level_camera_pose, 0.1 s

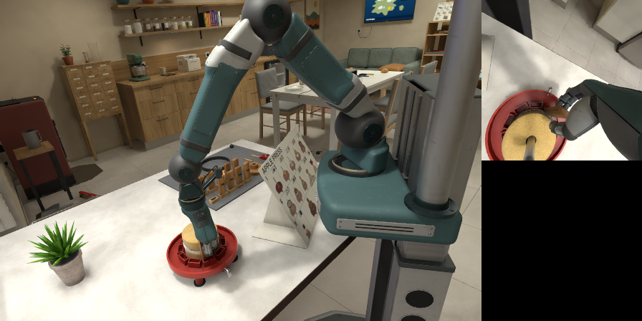R -148 509 624, -23 80 55, 35 60 -72, 30, tips 15 27 123, 24 70 125, 7 74 125. Base. Camera 656, -4 42 91, 100 9 0
R463627406477580555535560428030t500500500i500500500m500500500 B500500500

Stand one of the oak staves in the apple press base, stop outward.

R463629407476580555532560427043t500498501i500497499m499524504
